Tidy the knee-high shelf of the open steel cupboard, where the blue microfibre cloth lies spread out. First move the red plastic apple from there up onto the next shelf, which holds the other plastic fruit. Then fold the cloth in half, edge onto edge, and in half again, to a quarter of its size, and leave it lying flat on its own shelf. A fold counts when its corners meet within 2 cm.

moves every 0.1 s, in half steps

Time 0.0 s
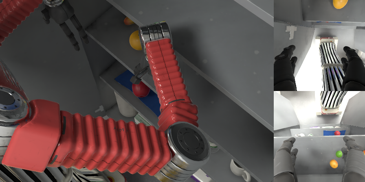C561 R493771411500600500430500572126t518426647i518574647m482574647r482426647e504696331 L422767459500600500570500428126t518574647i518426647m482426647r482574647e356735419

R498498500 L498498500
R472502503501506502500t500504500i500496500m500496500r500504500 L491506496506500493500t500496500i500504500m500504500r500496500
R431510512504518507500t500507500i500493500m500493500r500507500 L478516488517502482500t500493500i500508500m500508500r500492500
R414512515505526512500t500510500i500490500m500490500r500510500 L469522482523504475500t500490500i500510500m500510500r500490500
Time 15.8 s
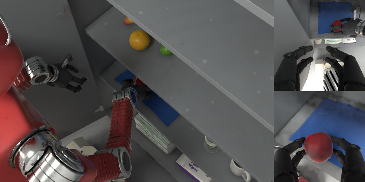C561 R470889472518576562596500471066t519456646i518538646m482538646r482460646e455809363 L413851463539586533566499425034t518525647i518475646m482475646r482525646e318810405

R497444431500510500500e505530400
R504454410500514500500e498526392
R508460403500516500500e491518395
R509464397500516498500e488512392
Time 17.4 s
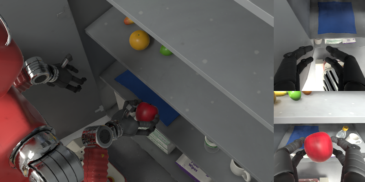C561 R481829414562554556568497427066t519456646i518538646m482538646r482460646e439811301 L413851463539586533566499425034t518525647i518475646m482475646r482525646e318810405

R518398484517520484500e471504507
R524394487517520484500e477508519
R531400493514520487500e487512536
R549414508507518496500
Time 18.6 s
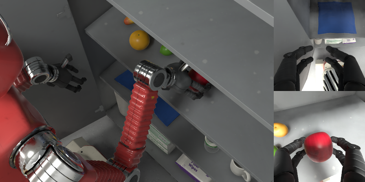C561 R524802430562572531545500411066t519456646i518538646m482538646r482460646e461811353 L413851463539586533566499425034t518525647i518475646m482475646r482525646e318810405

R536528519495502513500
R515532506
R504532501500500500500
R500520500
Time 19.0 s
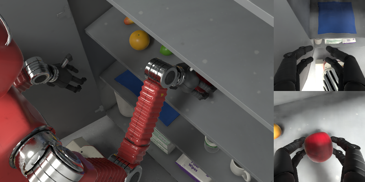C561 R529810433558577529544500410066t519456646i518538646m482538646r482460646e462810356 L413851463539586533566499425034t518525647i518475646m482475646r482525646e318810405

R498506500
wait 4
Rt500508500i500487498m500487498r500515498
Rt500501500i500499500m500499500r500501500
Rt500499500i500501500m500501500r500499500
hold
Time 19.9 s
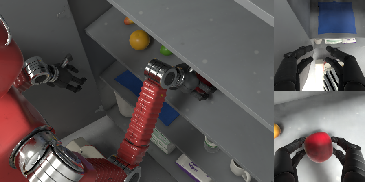C561 R529811433558576529544500410068t519455646i518539646m482539646r482459646e462810355 L413851463539586533566499425034t518525647i518475646m482475646r482525646e318810405

Rt500499500i500501500m500501500r500499500
Rt500499500
Rt500495500i500504500m500504500r500496500
Rt500492500i500512500m500512500r500490500
Rt500490500i500514500m500514500r500488500
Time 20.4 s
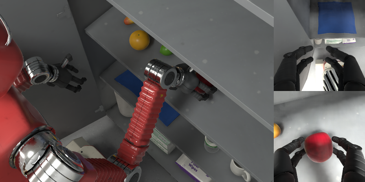C561 R529811433558576529544500410078t519450646i518544647m482544647r482454647e462810355 L413851463539586533566499425034t518525647i518475646m482475646r482525646e318810405

Rt500490500i500514500m500514500r500488500
Ri500509500
Rt500498500
hold
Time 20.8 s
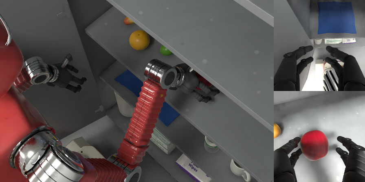C561 R529811433558576529544500410101t519440647i518557647m482557647r482443647e462810355 L413851463539586533566499425034t518525647i518475646m482475646r482525646e318810405

hold
hold
hold
R491486494
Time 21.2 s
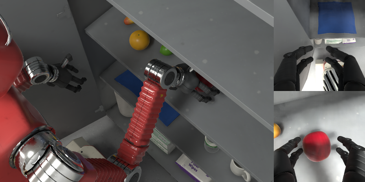C561 R529811433558576529544500410100t519442647i518558647m482558647r482443647e462810355 L413851463539586533566499425034t518525647i518475646m482475646r482525646e318810405

R473462485
R456444479e495500503
R448440479500500498500e495500503
R437456480503498495500e482508491
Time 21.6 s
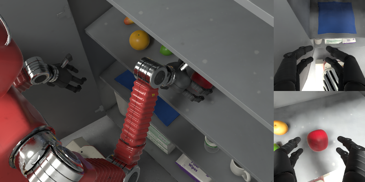C561 R521801429559576529544500410100t519441647i518558647m482558647r482443647e461810356 L413851463539586533566499425034t518525647i518475646m482475646r482525646e318810405

R421482486507494487500
R410506490511490480500
R407520493514490477500
R408526495514490477500t499507500i500497500m500497500r500503500e442520411
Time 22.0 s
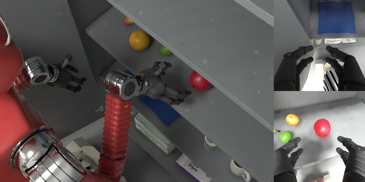C561 R505800427565567537549501413100t519441647i518558647m482558647r482443647e449816344 L413851463539586533566499425034t518525647i518475646m482475646r482525646e318810405

R406528495514488477500t499510500i500494500m500494500r500507500e449512409
R406528495514488477500t500512500i500491500m500490500r500510500e451506409
R406528495514488477500t500509500i500489500m500489500r500511500e454500414
R424522497511490480500i500488500m500488500r500511500e467496436
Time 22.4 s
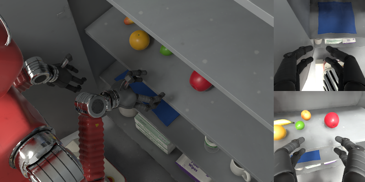C561 R483806427572548550557500418080t518454647i518550647m482549647r482451647e438817325 L413851463539586533566499425034t518525647i518475646m482475646r482525646e318810405

R459512498t500503500i500488500m500488500r500512500
R490500499502498499500t500503500i500488500m500488500r500512500
Rt500505500i500489500m500488500r500512500
R502498500500500500500t500507500i500488500m500488500r500512500
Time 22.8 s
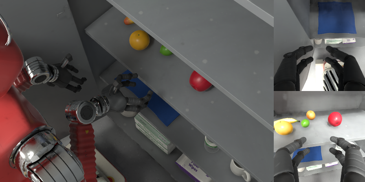C561 R477808426573543553559500419062t518458647i518536647m482535647r482465647e435817321 L413851463539586533566499425034t518525647i518475646m482475646r482525646e318810405

Rt500509500i500489500m500490500r500506500
R500498500t500510500i500495500m500495500r500505500
Rt500511500i500496500m500496500r500504500
R498504500t500502499i500496499m500496499r500505499 L500502500
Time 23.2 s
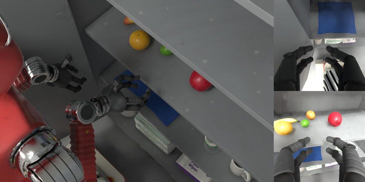C561 R478808427573543553559500419041t518469647i518527647m482526647r482473647e436817321 L413851463539586533566499425034t518525647i518475646m482475646r482525646e318810405

R500514500t500506498i500487497m500488497r500513497e500514498 L500512500e500512500
R500524498t500502500i500499500m500499500r500501500e500526500 L499524498e500524500
R500534500t500502500i500498500m500498500r500502500e500538502 L499534498e500536500
R500542500t500508499i500493498m500493498r500508498e500542500 L500540500500500500500e500538500
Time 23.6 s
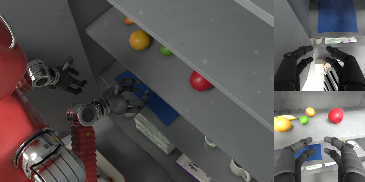C561 R478814426573544553559500419032t518473646i518521646m482521646r482478646e435822321 L413857463539586533566499425034t518525647i518475646m482475646r482525646e318815405

R500548500500500500500t500502501i500504501m500504501r500497501e499542496 L500548500e500538498
R500552498i500505501e497540495 L498552500e500538498
R500548500t500497501e497540497 L498548500e500538498
R500544500e498542500 L498542500e500538500
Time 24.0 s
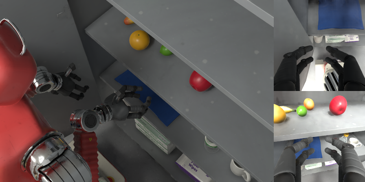C561 R478825426573544553559500419032t518476647i518524646m482524647r482477647e435831320 L413868463539586533566499425034t518525647i518475646m482475646r482525646e318823405

R500538500500500502500e500542502 L500538498500500500500e500538500
R499538498r500499500e500540500 L500540498e502538500
R498538500e498540500 L500538500e502538500
R500540500e498540500 L500538500e500536500
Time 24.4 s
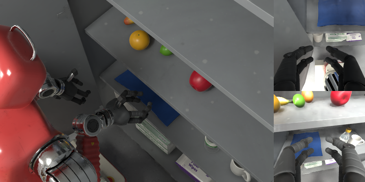C561 R477834426572545553559500419034t518475646i518525647m482525647r482475647e435840320 L413877463539586533566499425034t518525647i518475646m482475646r482525646e318832405

R500540500e499540498 L498540500e500536500
R500540500e499540498 L498540500e500536500
R500536500e500540500 L500536500e500536500
R500538500e498540500 L500540500e502536500
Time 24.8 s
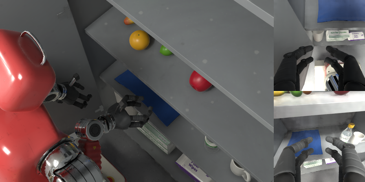C561 R477843426572545553559500419034t518475646i518525647m482525647r482475647e434849320 L413885463538586533566499425034t518525647i518475646m482475646r482525646e318839405

R500540500e499540498 L500542500e500536500
R498536500e498538500 L500536500e500534500
R498536500e500538500 L500536500e500534500
R500536500e500538500 L500536500e500534500
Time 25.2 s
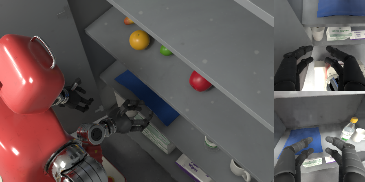C561 R477852426572545553559500419034t518475646i518525647m482525647r482475647e434857320 L413895463539586533566499425034t518525647i518475646m482475646r482525646e318847405

R502538500e499538498 L500538500e500534500
R500534500500500498500e499538498 L500536500e500534500
R500528500e498540501 L502530500e500534500
R500520500e499536504 L502520500e502530500
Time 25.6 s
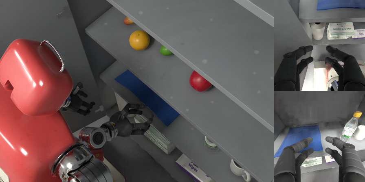C561 R478860426573544553559500419034t518475646i518525647m482525647r482475647e434866320 L413904463539586533566499425034t518525647i518475646m482475646r482525646e318854405

Re500520502 L501506502500500498500e500516500
Le500504500
hold
hold
